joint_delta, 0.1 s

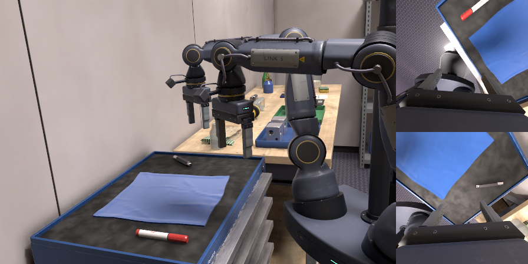R joints 32 -5 9 88 -18 89 -31, 321 -433 179, 0 0 -100, 11 -99 0, 86. L joints -49 34 0 68 -13 94 56, 382 -76 197, 0 0 -100, 11 -99 0, 97. Torso joints 497. Camera 801 708 491, -37 -89 -27, -91 40 -7

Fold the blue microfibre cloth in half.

R482467501593501449406471 L505535468507510448606460
